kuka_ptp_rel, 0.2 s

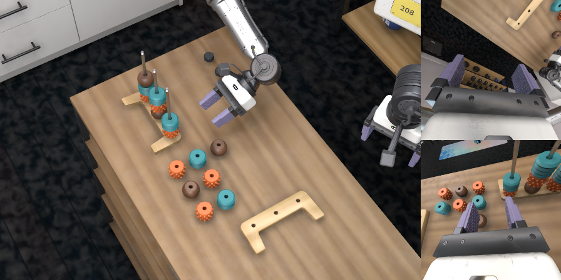R joints 64 64 -100 125 -5 -82 -72, 500 -352 111, 83 -37 -43, -40 -92 0, 53. L joints 92 24 -65 96 94 -115 73, 508 89 385, 0 0 -100, 0 -100 0, 94. Torso joints 356. Camera 1292 206 1516, -44 -31 -85, -58 81 0

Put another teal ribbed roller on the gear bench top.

R: PTP_REL {A1 0.97, A2 7.28, A3 0.87, A4 1.99, A5 0.76, A6 5.24, A7 -1.40}
